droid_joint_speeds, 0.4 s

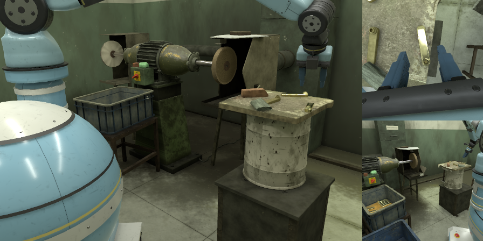R joints 77 68 -37 65 69 61 79, 176 -883 758, 37 -21 -91, -49 -87 0, 50. Camera -789 -436 964, 95 -1 -32, -2 -100 -2

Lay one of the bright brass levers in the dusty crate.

[0.01, 0.09, 0.04, -0.04, 0.03, -0.07, 0.00, 0.51]
